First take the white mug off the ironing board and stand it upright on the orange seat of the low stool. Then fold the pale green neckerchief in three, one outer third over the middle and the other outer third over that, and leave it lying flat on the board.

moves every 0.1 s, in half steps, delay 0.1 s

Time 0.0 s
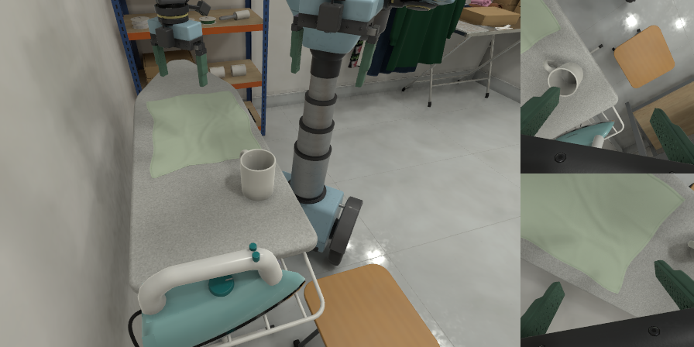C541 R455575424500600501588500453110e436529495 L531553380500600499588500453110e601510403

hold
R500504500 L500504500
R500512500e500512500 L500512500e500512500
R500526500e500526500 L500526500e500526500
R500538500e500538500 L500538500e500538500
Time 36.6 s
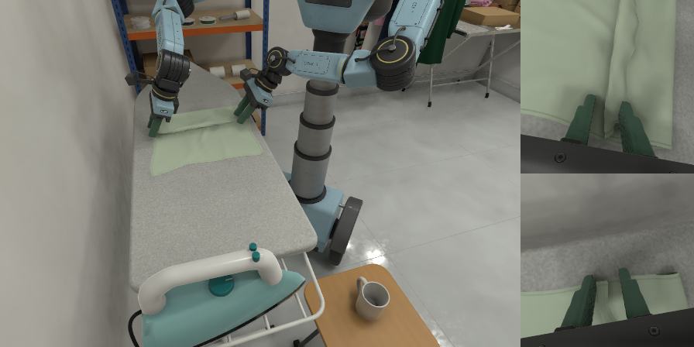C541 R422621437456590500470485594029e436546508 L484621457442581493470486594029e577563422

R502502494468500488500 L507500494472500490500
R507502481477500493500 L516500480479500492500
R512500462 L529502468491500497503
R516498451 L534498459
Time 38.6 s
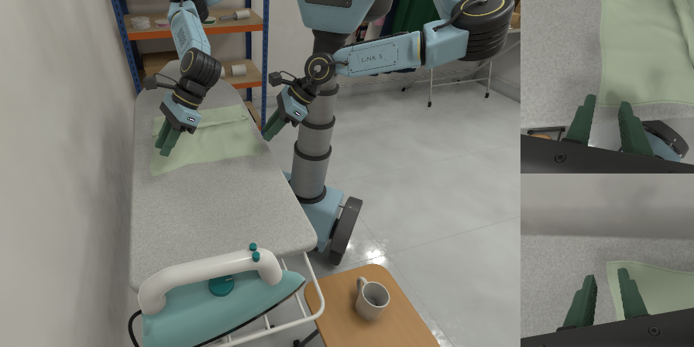C541 R441609396451582469446500584022e451545483 L506609416443582497495500600026e605537402

R490504573506508489500 L468502574500492494500
R488504585507510488494 L463502587500490494494
R488506589507510486500 L461504592501488492500
R490506590507510486497 L461504592501488492496
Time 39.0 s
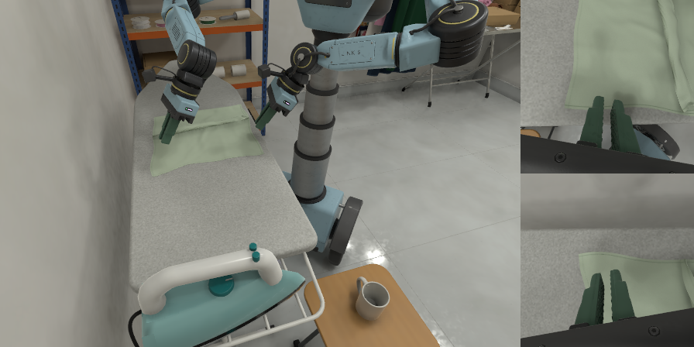C541 R440609408455585474450500586010e443545494 L501610428446584495491500600010e595542405

R489506592507510486500e460490566 L461504592500490494500e425532540
R488506589507510486495 L463504593502490494495
R485510591507510486500 L463506593502490494500
R485514592507508488500 L464512591500492494500
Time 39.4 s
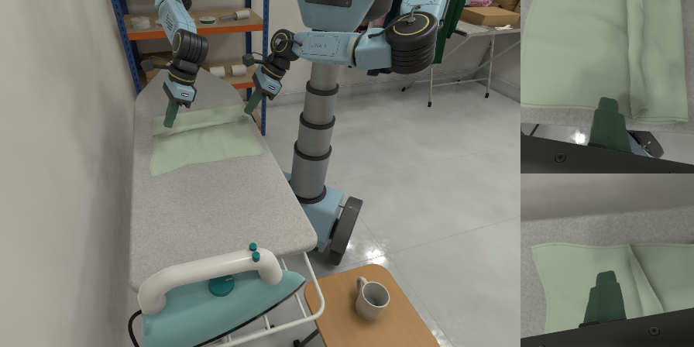C541 R438610430464591482457501590000e434543509 L492611451451587491482500598000e578549413

R483518581505506493500 L470516581
R483520562 L479518563501498498500
R489514536 L489512536
L497504514
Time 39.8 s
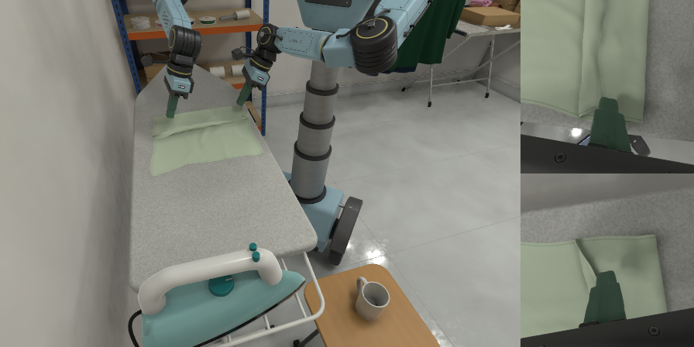C541 R434614447468594486461501592000e430542523 L485614468455588489478501597000e565554425

hold
hold
R514512509
R527526519
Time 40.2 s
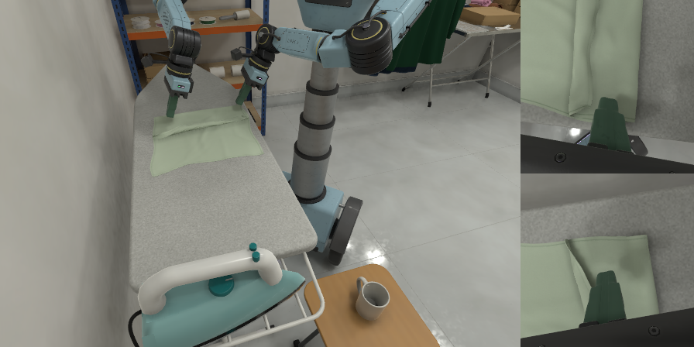C541 R434615449468594486461500592000e430542525 L485615470455588489478500597000e564554426

R525532518
R518530509
R512522496
R509514486
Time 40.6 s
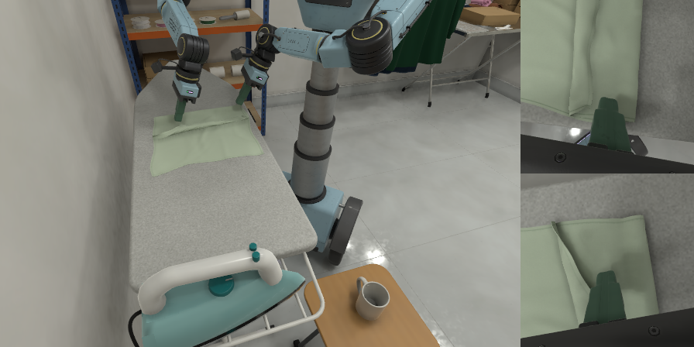C541 R439621452468594487461500592000e431545525 L485615470455588489478500597000e564554426

R510506474
R513502464
R514498456e512502457
R516498452
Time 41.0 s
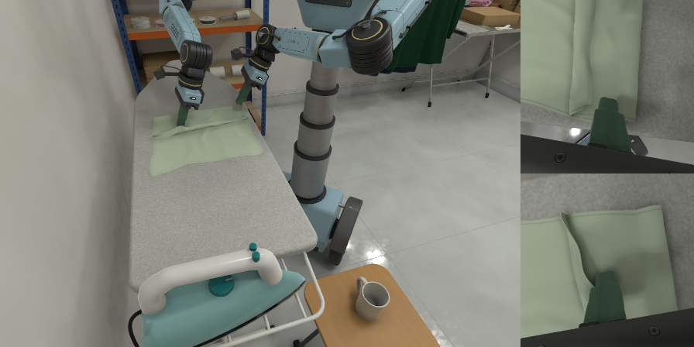C541 R441623447468594487461500592000e432548520 L485615470455588489478500597000e564554426

R516500452
R516500457
R514498456
R513498458
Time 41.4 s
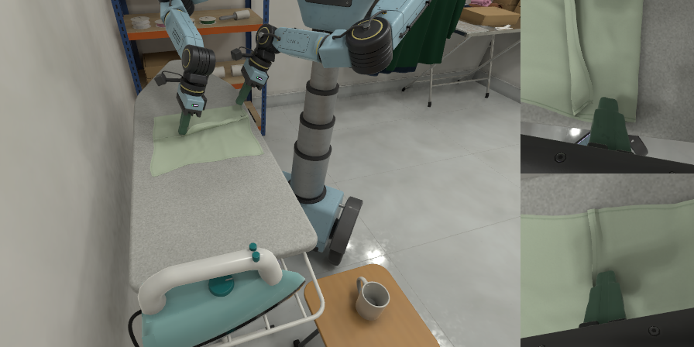C541 R444622437468594487461500592000e436549510 L485615470455588489478500597000e564554426

R513498460
R510492463
R504470467
R498452471
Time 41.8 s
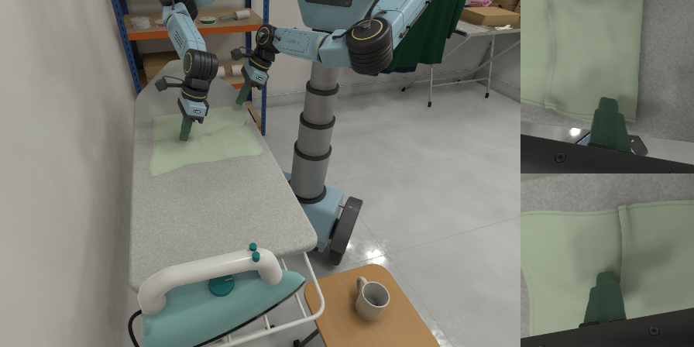C541 R447622428468594487461500592000e440549503 L485615470455588489478500597000e564554426

R498466482
R500488494
hold
hold
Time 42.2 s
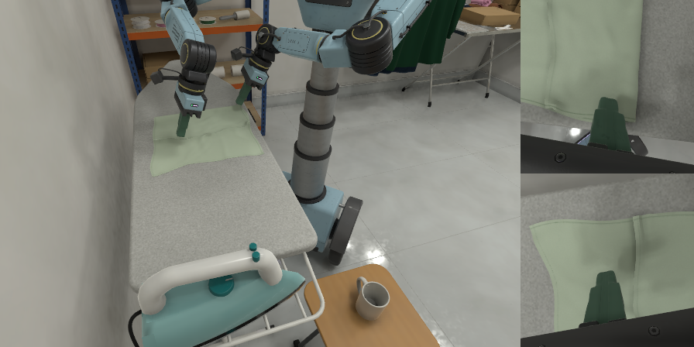C541 R447615424468594487461500592000e440547500 L485615470455588489478500597000e564554426

R495496490499498504510 L509496476499502502510
R494490476498494506517 L521490448499506504517
R494484464495492509500 L530486424500508506500
R492482459494492511514 L534484414500508506512
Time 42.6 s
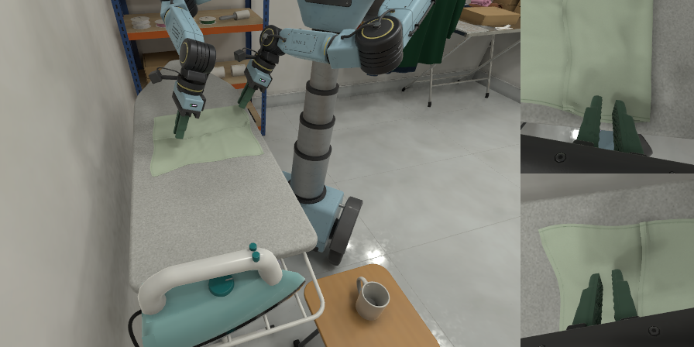C541 R446614420466593484459500591017e441546498 L488613462453588490481501598017e568553422

R492484459494492511500 L537486411500508506500
R490484458493492512500 L538488410498508506500
R490488458493492512500 L539490408498510506500
R490492458493492512500 L538494410500510506500
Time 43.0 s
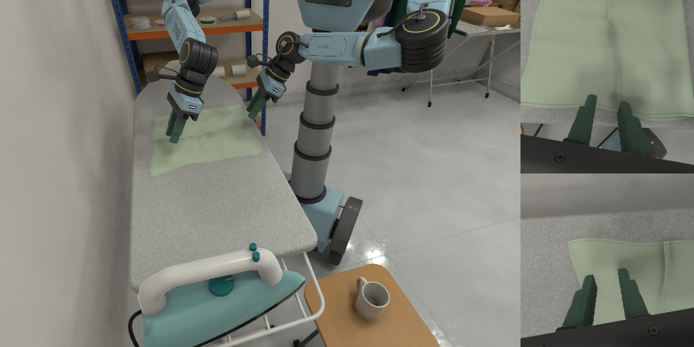C541 R443610411459588478453501588027e443545493 L496610443448585493486500599027e584547410

R490494458493492512500 L538498410500508506500e574478474
R492494459494492511500 L537498411498508506500e570476479
R492496463495492509500 L534498421499508504500e555474484
R494498470495494509500 L525498439499506504500
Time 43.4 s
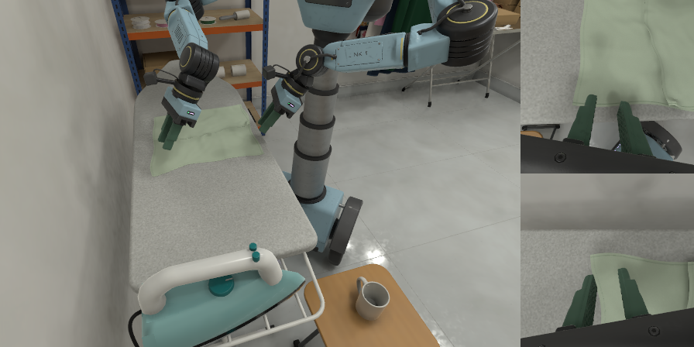C541 R441609402454584471448500585027e447545488 L504609423444583496493500600027e600541403

R495500485 L513502466
R500498496499498502500 L504500489
L500500500
hold
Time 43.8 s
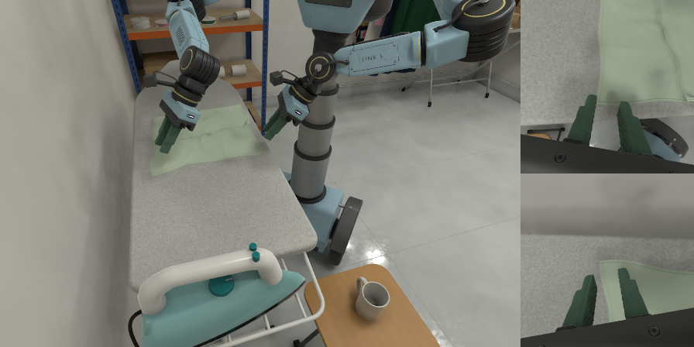C541 R441609399452582469446500584027e449545486 L506609417443582497495501600027e605538402

hold
hold
R489520494 L489518500
R479538488 L477538500
R475548482 L468548499
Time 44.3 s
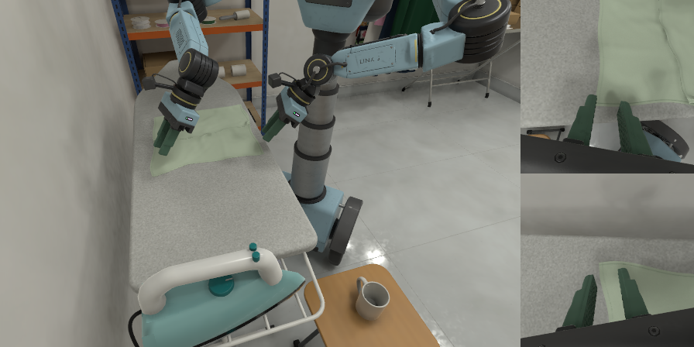C541 R439611398452582469446500584027e449546486 L505612417443582497495501600027e604539402

R477544483 L471546498
R485536490 L483536500
R493526495 L493526502
R499520497 L496520500
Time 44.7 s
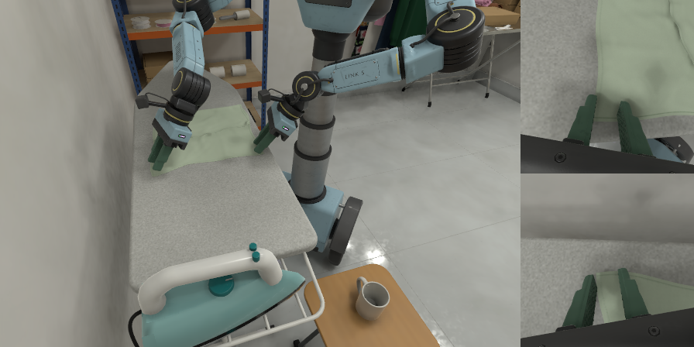C541 R435620395452582469446500584027e455549482 L500621417443582496495501600027e598544405

R498520499 L497520501
L500514500
R500506500 L503514499501500498500
hold
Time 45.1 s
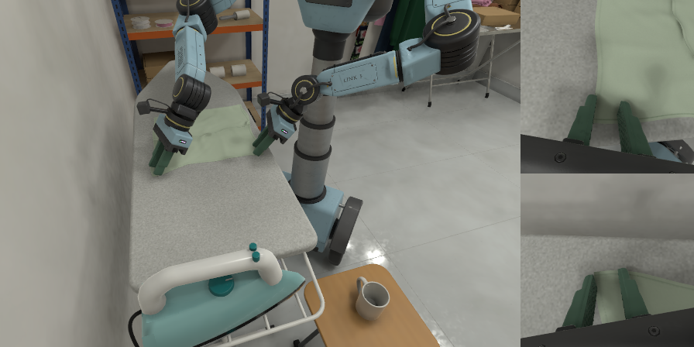C541 R435623395452582469446500584027e457551482 L499622417442581496495501600027e597546406

R498502499 L503514499501500498500
hold
R498502499500500500493 L500512500501500498493
R499502502 L499510502
R500504504500500500490 L497508503501500498490
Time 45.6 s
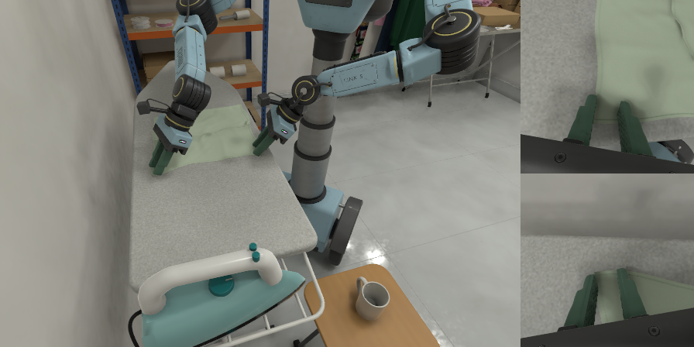C541 R435623395452582469446500584020e457551482 L499622417442581497495500600021e597546406

R500504506 L496508505501500498492
R500504506501500498492 L496508505501500498492
R498504506503500499493 L496508505501500498494
R498504506502500501495 L496508505
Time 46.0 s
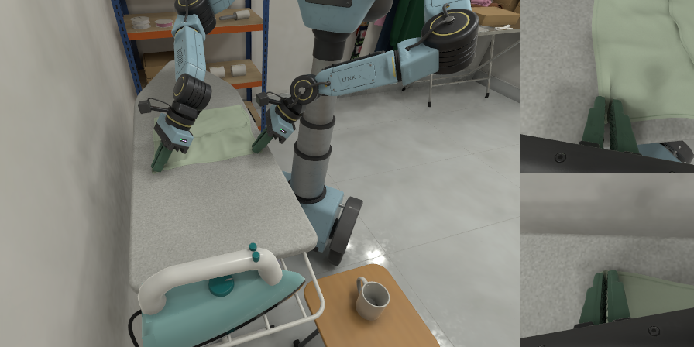C541 R435623396452582468446501584004e455551483 L498622417442582497495500600003e596546406

L497508503501500498495
hold
R499504502 L499506504
R499502502 L499506504
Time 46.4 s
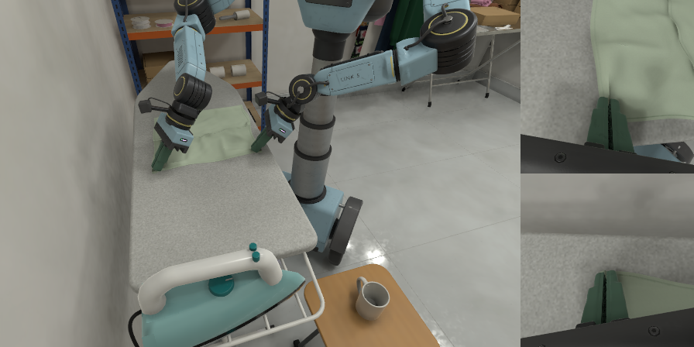C541 R435623397452582469446500584001e455551483 L498622418443582497495500600001e595546406

R499500502 L499504504
R499496504 L498500506500500500500
R495482507 L496486511
R493468512 L494470515
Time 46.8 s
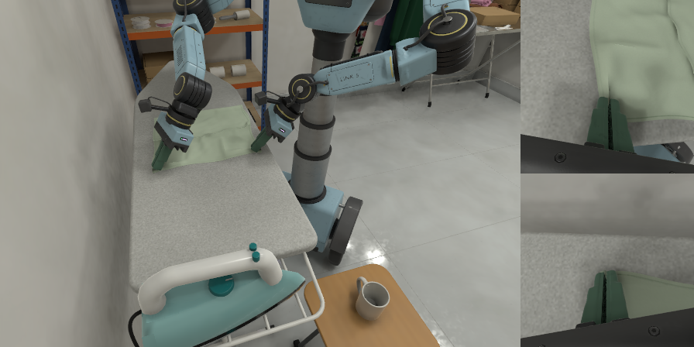C541 R435623397452582469446500584001e454551484 L498622418443582497495500600001e595546406

R494460517e468474518 L494460517
R496464518 L496464516
R497480509 L497476509
hold
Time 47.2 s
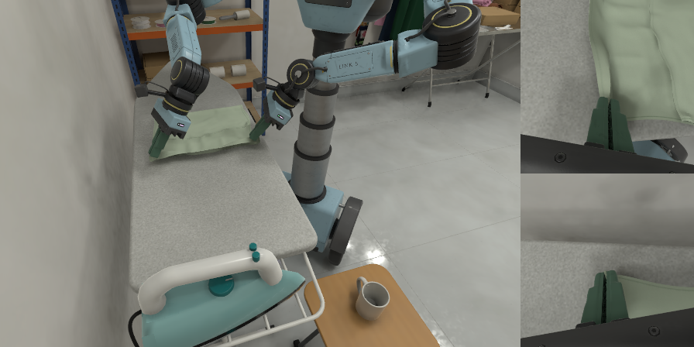C541 R434615401452582469446500584001e448547488 L497614422443582497495501600001e595543405

hold
hold
R500498500
hold
R495484513497500497500 L495484513497500501500
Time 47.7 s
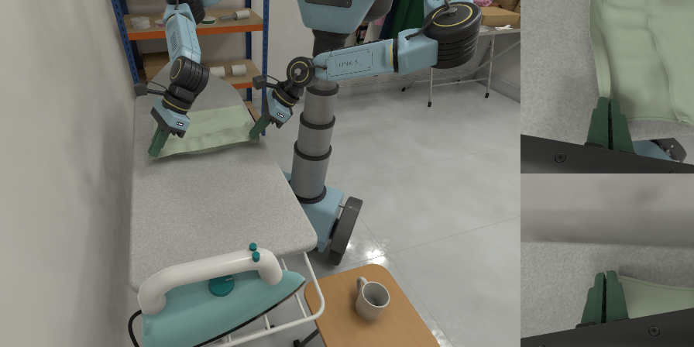C541 R434615401452582469446500584001e448546488 L497614422443582497495500600001e595542405

R491464531496500492500 L491462531492500504500
R484450548493498489500 L484446548488502504500
R481448557490498486500 L482442559485502505500
R478456564488498481500 L479452567480502508500
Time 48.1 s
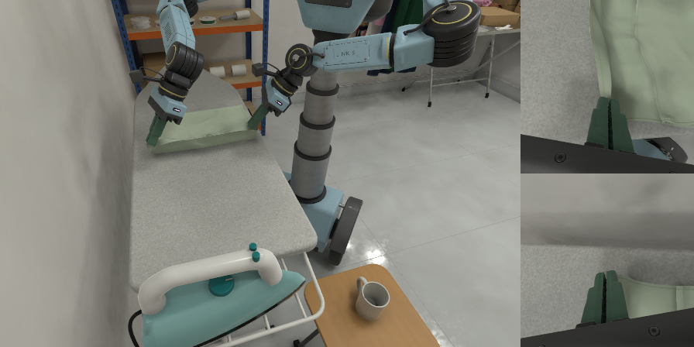C541 R432608407456583466445505584001e440543496 L495607428441581493496505600001e593541405

R477470573487496478500 L477468573476502508500
R477500573487496478500 L477496574476502508500
R476528570486498480500 L477524573478502509500e449552541
R478548564489498483500 L479546567482502508500e454562549
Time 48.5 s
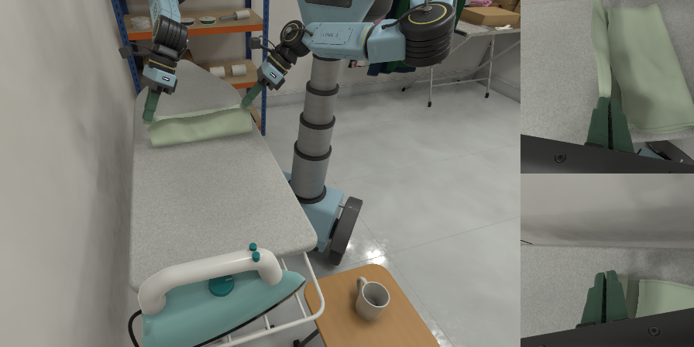C541 R427602422469585457445521581001e430539517 L490601443437575481497522598001e583544409

R480556559490496486500 L481556561485502507500
R482550553493498489500 L484552556488502504500
R484540549496500492500 L485540552490502503500
R485530546498500495500 L486530548
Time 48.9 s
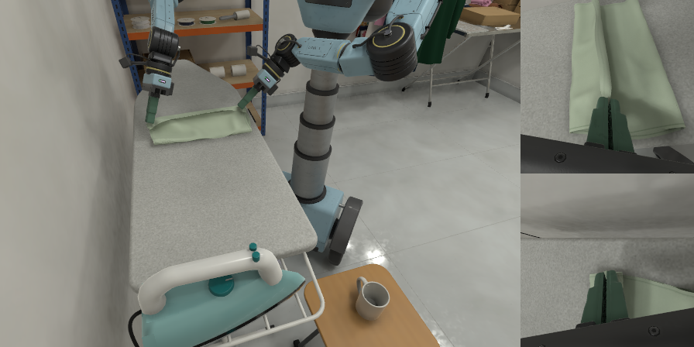C541 R423611434478584451447532578001e428541532 L487610456433569474497532595001e574556420

R486526548497498497500 L486526548497500501500
R484522549499498497500 L486522550497500501500
R484520548499500497500 L486518548
R491514531 L491512531
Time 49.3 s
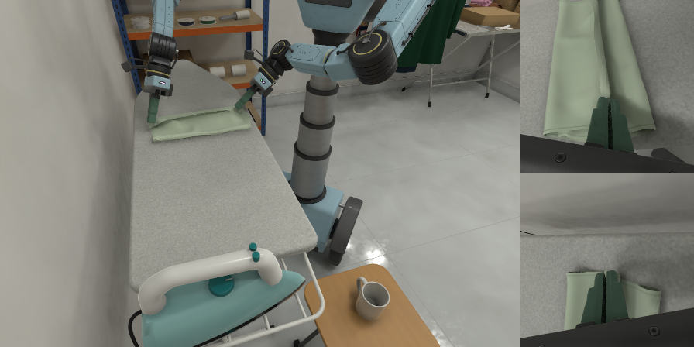C541 R420618446481584449448536577001e428540541 L483617468431567472497536593001e567562429

hold
L502502501
hold
L500500500
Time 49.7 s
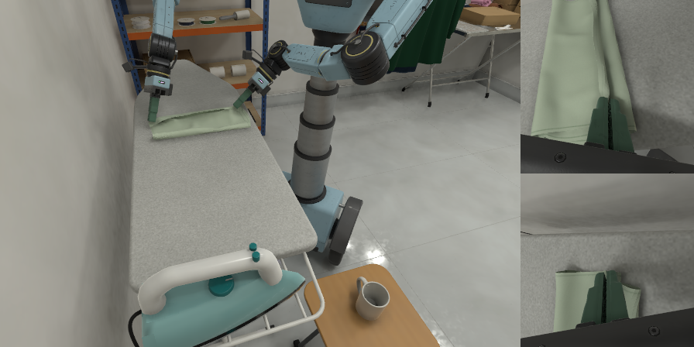C541 R419620449482584448448536577001e428539544 L482619472431567472497536593001e565564432

hold
R500500500500500500520 L500500500498500499520
L500500500
L500500500500500500500
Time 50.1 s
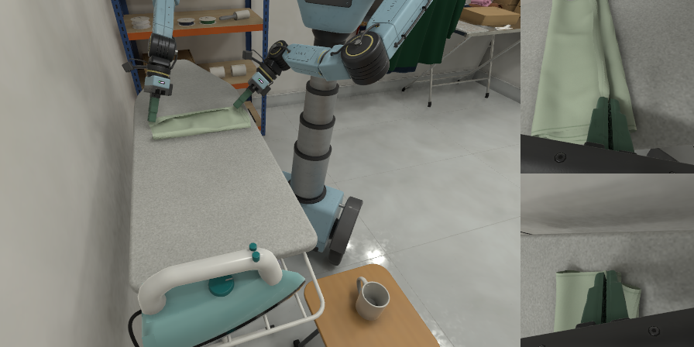C541 R419620449482584449448536577004e428539544 L482619472431567472497536593004e565564432

hold
R501500498503500503505 L499500497504500500506
R505502498512500509500 L497502497515500501500
R508504496520500514507e499502468 L495504492525500501506
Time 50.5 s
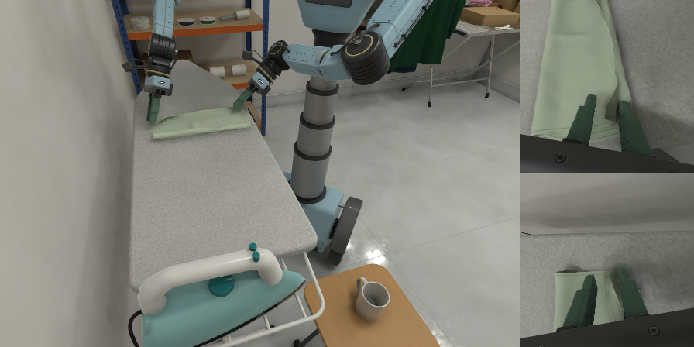C541 R419620449481584449448535578026e428539544 L482619472432568473497535594027e565563432

R511506498527500519500 L493506491533500502500
R511504498531500520507 L492506488535500502507
R511504498533500521500 L493506491538500501500
R509502499530502522505 L492504493535500502505
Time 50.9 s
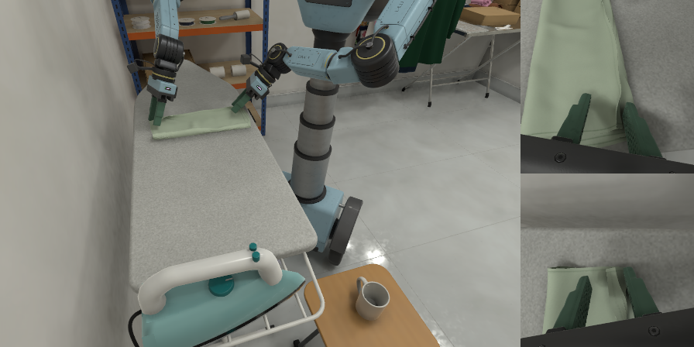C541 R420621449472589463445517582040e428541535 L480620470431571486497517599040e571563427

R507502503525502518500 L493502497532502501500
R503502516519500513500 L489502511525502501500
R492500533511500506500 L486498531
R484498548504500501500 L484496548
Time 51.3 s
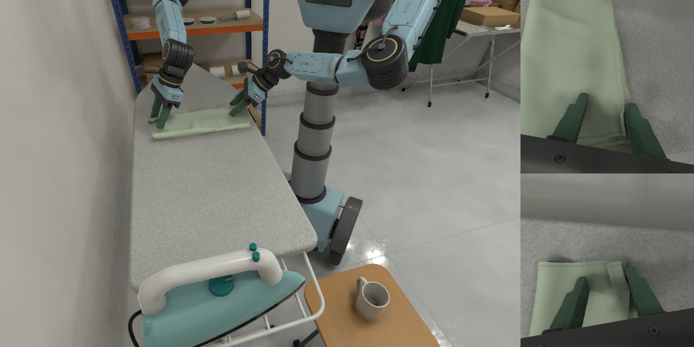C541 R422621450458589483445490583045e430543527 L478621470430572506497489599045e575563424

R483494551 L483492551
R484488549 L484488549
R485478546 L485478546
R490462543500500500510 L490460539500500500510e479500518
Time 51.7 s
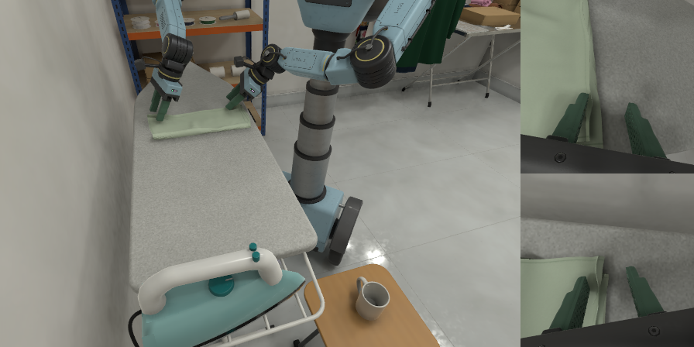C541 R419620461457589485445488582045e428540536 L475619481430571507498488599045e569565430

R500436534 L498434527e485486499
R514414525500500500522 L512416509500500500526
R529404515 L524404492
R539402510500500500526 L535402481500500500526
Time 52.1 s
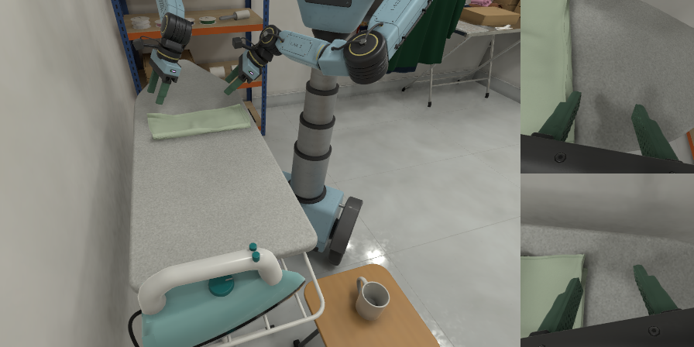C541 R419607468457589484444488582069e427533546 L475606486430571507498488599069e565562430

R541400509 L536400477
R541404509503500499520e496470505 L534406478500500500520
R536416507e496474499 L530416481
R526436505e498482495 L523436483
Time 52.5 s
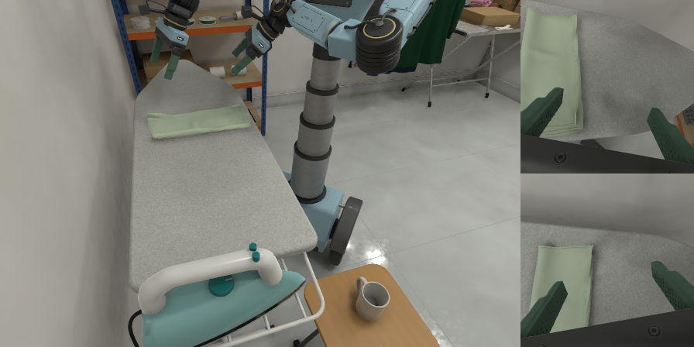C541 R427588470457589484444488582102e426526549 L481587483430571507498488599102e567551421

R514468503500502500500 L512468492
hold
hold
hold
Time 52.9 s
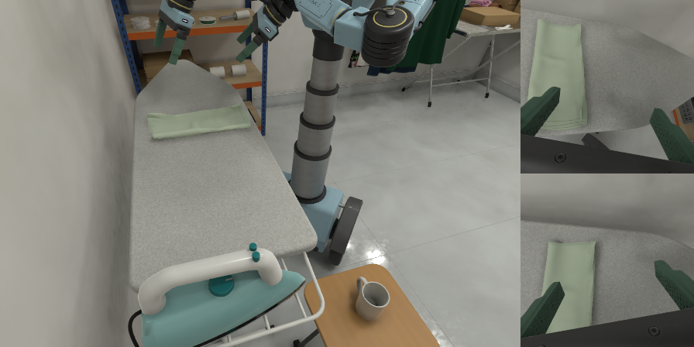C541 R431577471457589485445488583110e426524549 L486576480430571507497488599109e568547418

L500500500
hold
hold
hold
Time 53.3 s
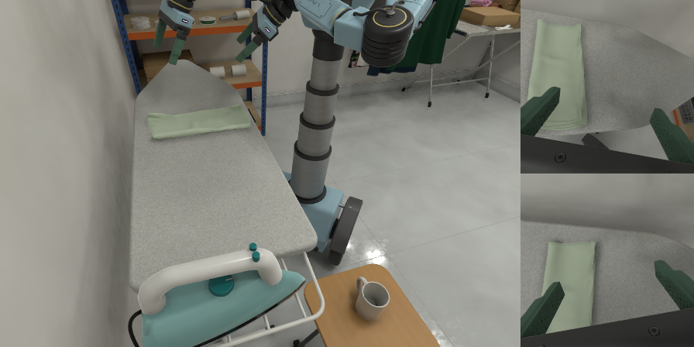C541 R431577471457589485445488583110e426524549 L485576480430571507497488599109e568547418

hold
hold
hold
hold
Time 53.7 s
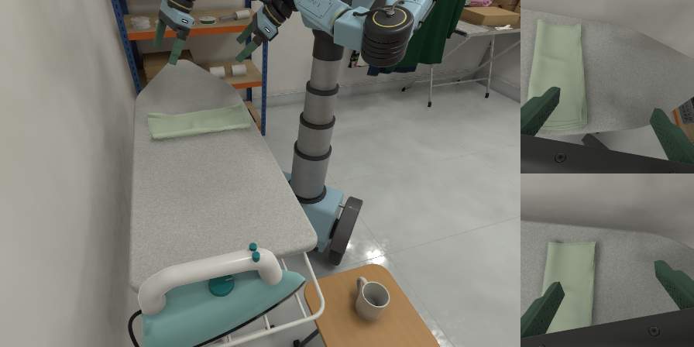C541 R431577471457589485445488583110e426524549 L485576480430571507497488599109e568547418

done
